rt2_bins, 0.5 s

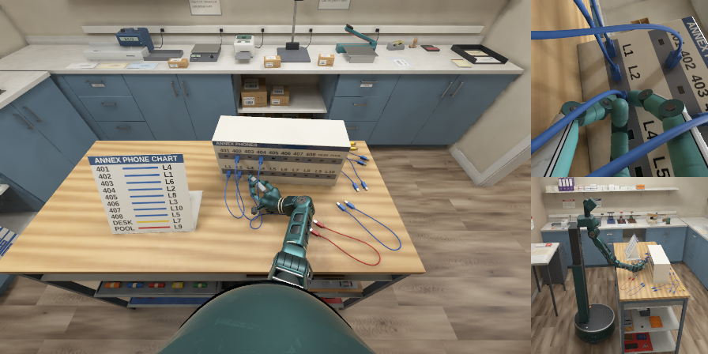R 642 51 60, 76 64 7, 39 -55 73, 9, tips 0 -8 152, 16 9 154, 10 -6 134. Base. Head 0 50. Camera 107 0 720, 64 0 -77, 0 -100 0

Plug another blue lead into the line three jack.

0 134 127 128 128 128 127 255 128 128 128 128 128 128 128 128 128 128 128 128 128 128
